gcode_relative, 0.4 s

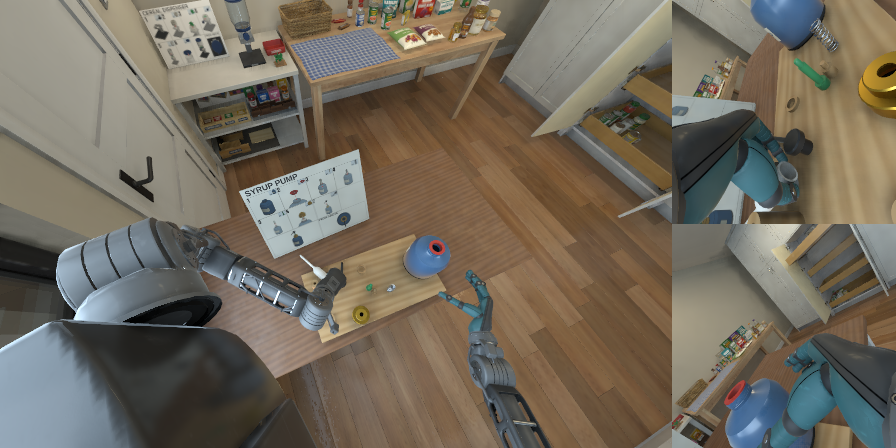R 570 -52 984, 6 96 -27, 100 -6 0, 96, tips 15 -12 123, 21 106 124, 4 106 125, -13 107 122. L 275 196 860, -7 33 -94, -98 -21 1, 16, tips 15 -25 125, 15 -68 125, 6 -43 74, -10 -40 66. Base. Camera 196 51 1669, 25 36 -90, 82 -58 0

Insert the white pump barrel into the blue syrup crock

T2 G91 G1 X0.0 Y-0.1 Z4.1 A0.0 B0.0 C0.0 S0.0
T2 M100 (thumb) 0.7 -10.1 -2.2
T2 M100 (index) 1.6 9.0 -2.3
T2 M100 (middle) 0.1 0.2 -2.9
T2 M100 (ring) 0.0 0.0 -2.1
